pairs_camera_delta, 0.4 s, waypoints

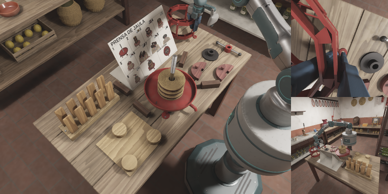R 309 -429 1392, 2 57 82, 76 53 -39, 5. Base. Camera 1029, -1 -55 -83

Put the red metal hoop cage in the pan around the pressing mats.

position x=-1 y=-11 z=-14 rotation rx=+1.9 ry=-1.9 rz=+1.1 grip=-5
